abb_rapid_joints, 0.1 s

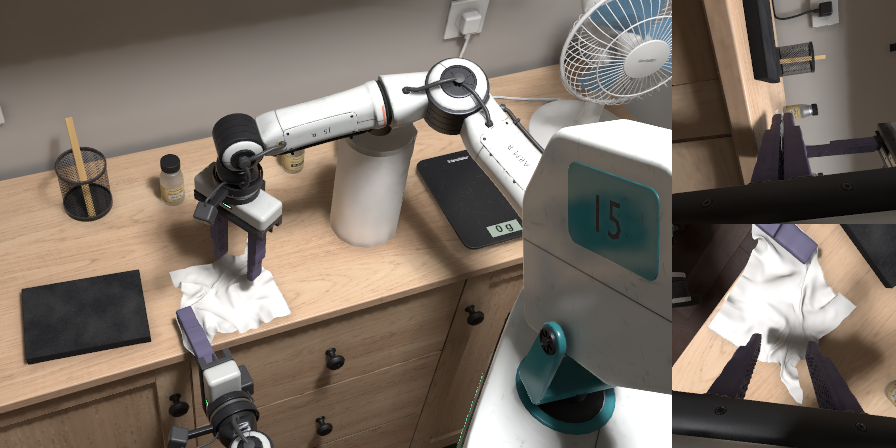R joints 108 32 -115 76 -72 79 -38, 556 -217 898, 1 0 -100, 98 -22 1, 57. L joints 36 18 -68 90 -42 -21 -7, 586 -106 864, 76 -65 -5, 4 -3 100, 2. Torso joints 306. Camera 176 516 1962, 19 -62 -76, -92 -39 9
T_ROB_R: MoveAbsJ [107.7,31.9,-114.9,76.0,-71.6,79.0,-38.0], vmax, fine, tool0;
T_ROB_R: g_MoveTo 56.8;
T_ROB_L: MoveAbsJ [36.5,17.8,-67.6,89.8,-42.4,-21.4,-6.7], vmax, fine, tool0;
T_ROB_L: g_MoveTo 1.9;
Set_torso [306.3];

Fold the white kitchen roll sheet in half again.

T_ROB_R: MoveAbsJ [108.5,33.0,-115.7,77.0,-70.7,79.1,-46.3], vmax, fine, tool0;
T_ROB_L: MoveAbsJ [36.6,17.8,-67.7,89.9,-42.3,-21.5,-6.8], vmax, fine, tool0;
T_ROB_L: g_MoveTo 0.0;
